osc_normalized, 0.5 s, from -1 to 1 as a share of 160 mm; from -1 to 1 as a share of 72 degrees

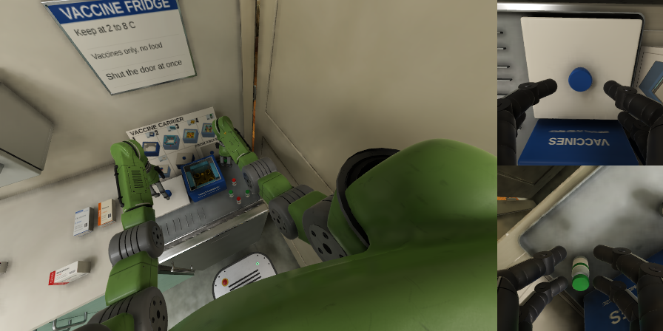R 633 -168 909, 0 0 -100, -81 59 0, 26, tips 18 -21 146, 18 21 147, -18 21 147, -18 -22 147. L 590 182 969, 0 0 -100, 100 -1 0, 47, tips 18 31 147, 18 -32 147, -18 -69 147, -18 51 147. Base. Camera 99 -31 1660, 50 -25 -83, -44 -90 0

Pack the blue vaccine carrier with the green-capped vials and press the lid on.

[0.000, -0.001, -0.004, 0.000, 0.000, 0.000, 0.69, 0.000, 0.017, 0.006, 0.000, -0.021, 0.004, 0.000, -0.063, 0.007, 0.000, 0.068, 0.006, 0.000, 0.000, 0.000, 0.000, 0.000, 0.000, 0.26, 0.000, 0.000, 0.000, 0.000, 0.000, 0.000, 0.000, 0.000, 0.000, 0.000, 0.000, 0.000, 0.000, 0.000, 0.000]
